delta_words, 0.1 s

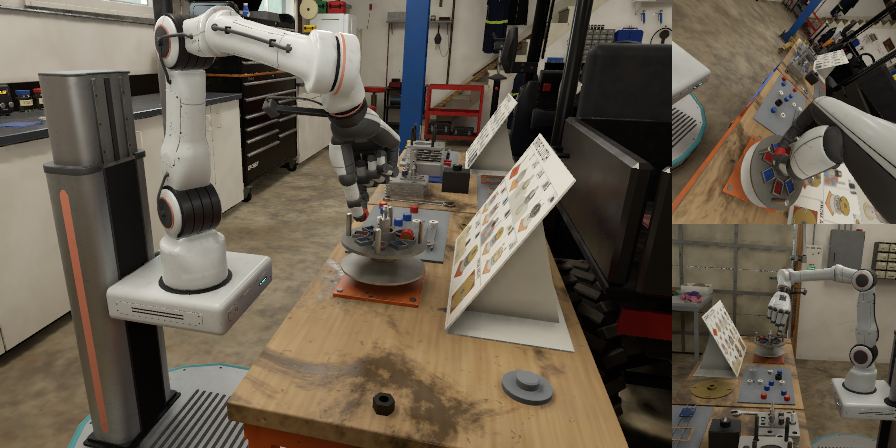R 49 274 874, 14 99 -4, 30 -1 95, 2, tips 21 51 177, 22 84 178, 10 64 89, -14 60 80, -31 59 72. Base. Camera 419, 0 33 94, 100 -1 0

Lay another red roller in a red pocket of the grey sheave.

R left 1 down 16 near 1 tipaway 0 close 2t501514496i502487496m500500500r500500500l501500500 B500500500
